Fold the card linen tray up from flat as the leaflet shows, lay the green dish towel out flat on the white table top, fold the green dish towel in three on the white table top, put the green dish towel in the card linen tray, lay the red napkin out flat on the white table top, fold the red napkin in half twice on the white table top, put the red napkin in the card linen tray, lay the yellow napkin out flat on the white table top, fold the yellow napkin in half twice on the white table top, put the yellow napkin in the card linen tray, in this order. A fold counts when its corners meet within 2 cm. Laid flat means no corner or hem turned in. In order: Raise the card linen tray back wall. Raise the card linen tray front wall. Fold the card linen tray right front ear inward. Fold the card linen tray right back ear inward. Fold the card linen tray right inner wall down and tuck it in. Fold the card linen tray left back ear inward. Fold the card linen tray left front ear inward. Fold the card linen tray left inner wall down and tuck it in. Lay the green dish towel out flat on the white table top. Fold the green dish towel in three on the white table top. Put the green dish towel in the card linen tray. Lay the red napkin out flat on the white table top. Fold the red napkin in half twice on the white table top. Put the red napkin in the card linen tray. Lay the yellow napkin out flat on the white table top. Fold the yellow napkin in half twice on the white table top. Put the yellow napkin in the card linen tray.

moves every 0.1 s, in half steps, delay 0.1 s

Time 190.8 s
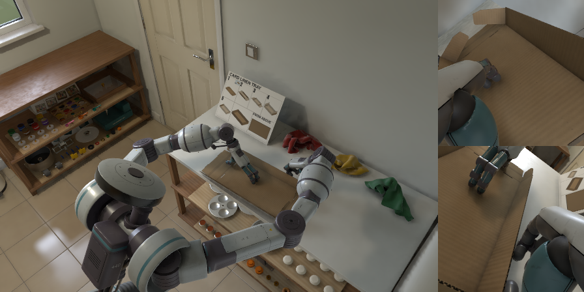C545 R577865549500600500428501569019t524531633i525586635m508554593e547805438 L506874570501600500432501573119t521544630i530341630m505340632e381837585

R479504481 L491518493
R477504479e512496460 L489518492t502498501m502508504
R478502477 L484518488t502499501
R476500477 L479518485m503508505
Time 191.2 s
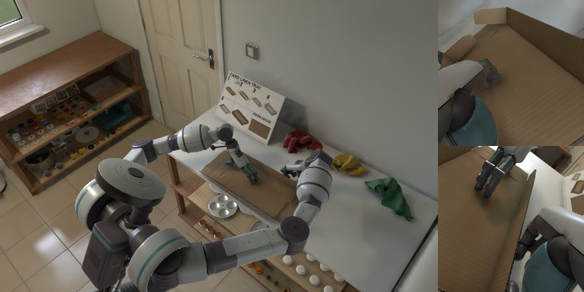C545 R573866546501600500427501569019t523531633i525586635m508554593e549805431 L505874569501600500432501573119t520544630i530341630m505341631e380837585

R476502477 L477518481t503499501m503507505
R474502478 L475518480t503499501
R476502477 L474518476m502506504
R478502477 L472518476m501506504
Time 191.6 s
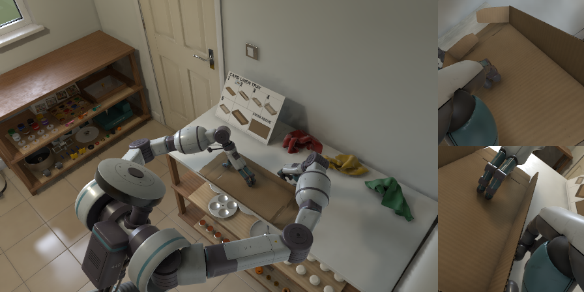C545 R567866541500600500428500569019t524530633i525586635m508554593e551805423 L501874565501600499432501573119t521544630i530341630m506341632e376838585

R481500479 L472518476t502500501
R481500479e505494469 L472516476m501505504
R481502483e504492475 L472516476
R483502484 L472516476t502499501
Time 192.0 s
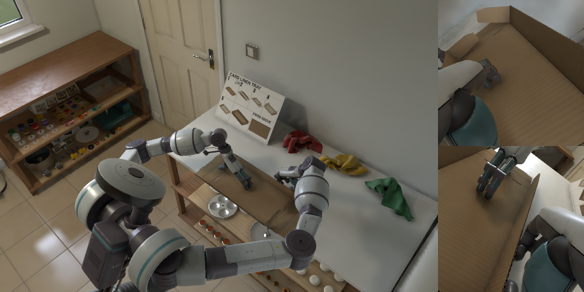C545 R563865536500600500428500569019t524530633i525586635m508554593e553805416 L496874560501600500431501573119t521545630i530341630m506341632e371839586

R486504486i500500499 L474514476
R488504488 L476514477t502499500
L484514486m502505503
hold
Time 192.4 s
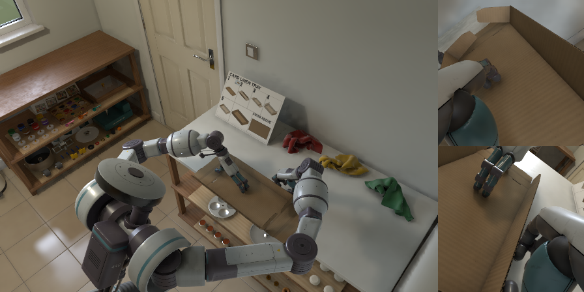C545 R560866533500600500428500569019t524530633i525586635m508554593e553805412 L491874555501600500431501573119t523545630i530341630m505340632e366839586

L498514498t500499500
R500502500i500500501
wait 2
L498520498m503505503
L498524498
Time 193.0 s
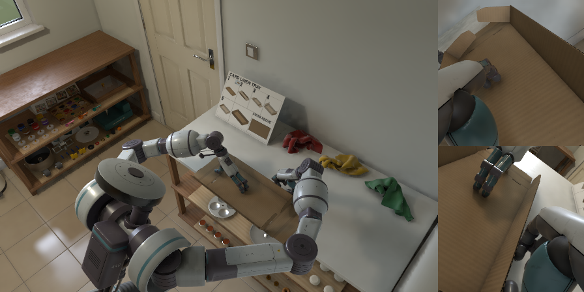C545 R560866533500600500428500569019t524530633i525586635m508554593e553805411 L491874555501600499431501572119t522544630i530341630m505340631e366839586

Ri500499500 L496526499t500499500
L498528498
L498530498t500499500m503506505
hold
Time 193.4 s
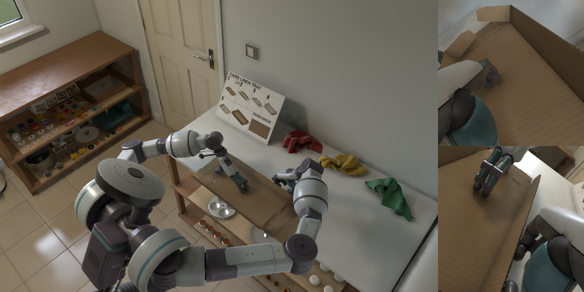C545 R560866533500600500428500569019t524530633i525586636m508554593e553805411 L491874555501600500431501572119t521545630i530341630m505340630e366839586

R502502502 Lt500499500
Lm503506505
hold
Ri500500499 Lm504506506
R504500501
R517490495 L498530500
R533480491 L498532498t501499501
R541476488 Lm503506506
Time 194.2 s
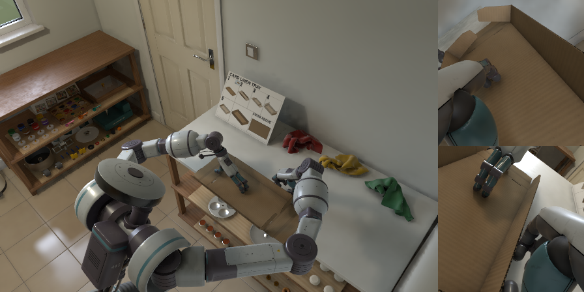C545 R561865533500600500428500569019t524530633i525586635m508554593e553805411 L491874555502600500430501572119t521545630i530341630m506339631e365840586

R540480484
R539486478500500502500e502490486
R540490472503500504500t500499500i500501500e503492479 Lt501498501
R543492461505502505500
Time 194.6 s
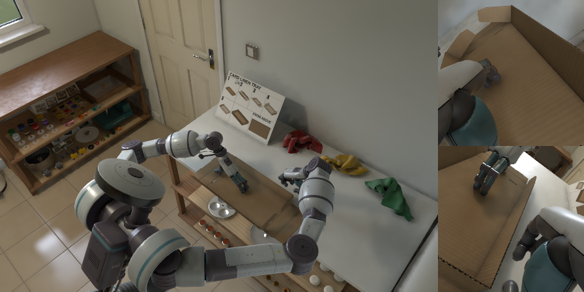C545 R569860529500600500428500569019t524530633i525586635m508554593e553803409 L491874555502600499430502572119t521545629i530341630m506340631e365840586

R547492450505502505500t500498500i500502500
R551494440507502507500
R555494435507502509500t500498500e501504451 Lt501498501
R552496429507502509500t500499500e500504449
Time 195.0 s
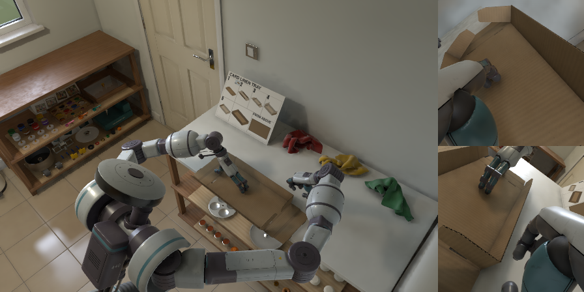C545 R577857519496600505428494570022t524529633i525588635m508554593e554804401 L491874555502600499430502572119t521545630i530341630m506340632e365840586

R548496428507502509500t500499500i500502500e498504448
R538502428508502511500t500499500e496510446 Lm502506505
R526504433508502511500e496510446
R506506445510500511500t500499500e494512444 Lt501498502
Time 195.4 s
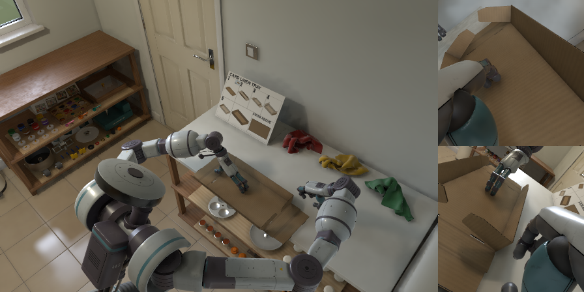C545 R586856504490599511430485570024t524527633i525589635m508554593e553805390 L491874555502600499430502572119t521545630i530341630m506340632e365840586

R489504453510500511500
R472502450510500513500 Lt501497502m503505504
R459506442510500513500t500499500i499501500
R450508435512500512500e478508406
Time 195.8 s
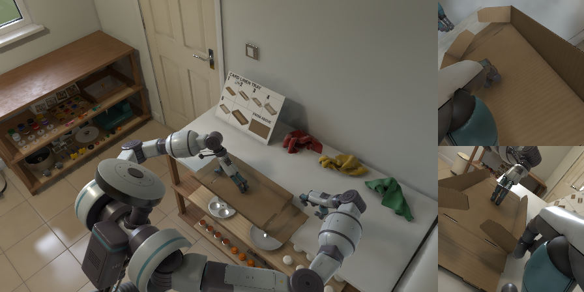C545 R584856493482597518432475569025t524527633i525590635m508554593e552808377 L491874555502600499431502572119t522545629i530341630m506340631e365840586

R443508432512500514500e473502405
R443512432510500515500e470502409
R446514435510500513500e469500418
R449518443510498513500e471500428
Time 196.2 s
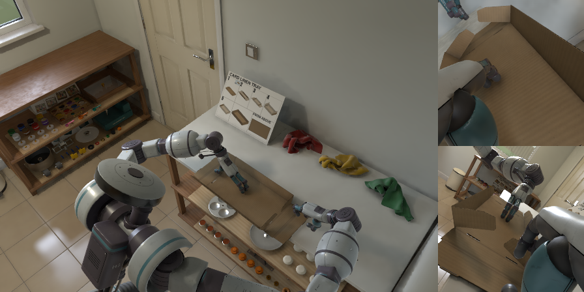C545 R572857479475593526435464567026t524526633i525591635m508554593e546809358 L491874555502600500431502572119t521545629i530341630m506340631e365840586

R452518451510500513500
R451526459508500511500
R452530465507500509500
R457536470507498509500 Lt500496502
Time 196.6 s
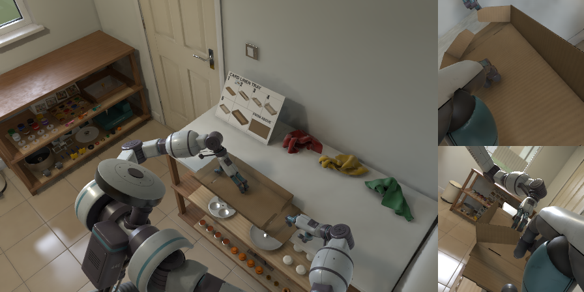C545 R561860468469589533438455564026t524526633i525591635m508554593e540808344 L491874555502600500431502572119t521545629i530341630m506340631e366840586

R466540479505498507500
R479542493503500506500
R488544504503500504500 L498532498t501497502m503506505
R496546511
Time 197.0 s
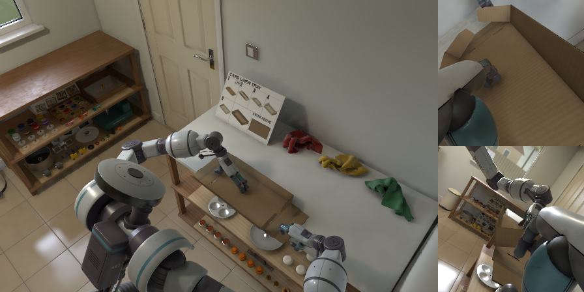C545 R553867463465586536439450562026t524526633i525591635m508554593e537809338 L491874555502600500430501572119t521544630i530341630m506339631e365840586

R496546511
R497530509e505502509
Lm502506506
R502502502
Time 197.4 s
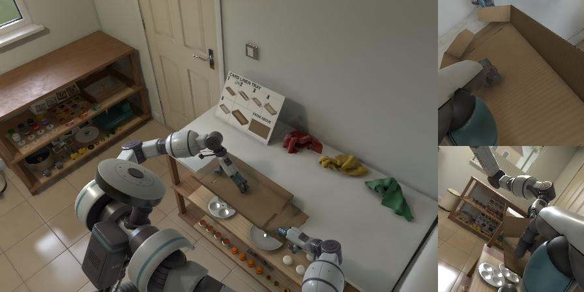C545 R551875465464586537440448561026t524526633i525591635m508554593e538812340 L491874555502600500430501572119t521545630i530341630m506339631e365840586

Lm502507506
hold
Lm503507505
R502502502 L498532498
R502500502
hold
